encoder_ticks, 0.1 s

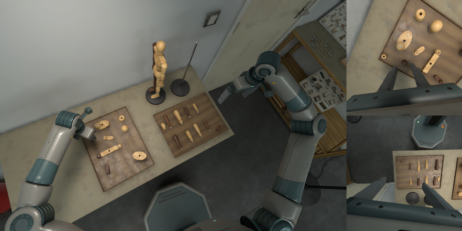R joints 108 44 -77 86 -78 115 -134, 618 -321 322, 0 0 -100, 0 100 0, 128. L joints 94 49 -93 81 -88 90 -9, 684 400 88, 0 1 -100, -65 -76 -1, 49. Torso joints 629. Base. Camera 384 168 1028, 29 -23 -93, -31 -94 14
3275,2553,1167,3028,1162,3361,523,128,3122,2608,987,2964,1047,3077,1944,49,629,0,0,2048

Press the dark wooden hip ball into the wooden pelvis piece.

3275,2553,1167,3028,1162,3361,523,128,3116,2611,985,2968,1046,3072,1947,49,629,0,0,2048
